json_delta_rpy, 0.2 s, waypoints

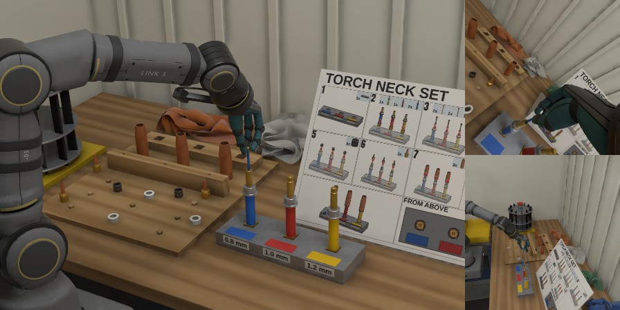R 454 -158 191, 0 0 -100, 100 -1 0, 1, tips 14 34 104, 18 48 105, 4 46 103. Base. Camera -610 -789 792, 76 47 -45, 51 -86 -5

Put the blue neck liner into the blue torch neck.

{"arm": {"position": {"x": 0.0, "y": -0.8, "z": -27.4}, "rotation": {"roll": -0.1, "pitch": 0.0, "yaw": 0.0}, "grip": 0.00, "thumb": {"thumb_x": -0.8, "thumb_y": 5.9, "thumb_z": -1.9}, "index": {"index_x": -0.3, "index_y": -2.5, "index_z": -0.9}, "middle": {"middle_x": 0.6, "middle_y": -3.3, "middle_z": -1.9}}, "base": {"forward": 0.2, "left": 0.2, "turn_left": 0.0}}
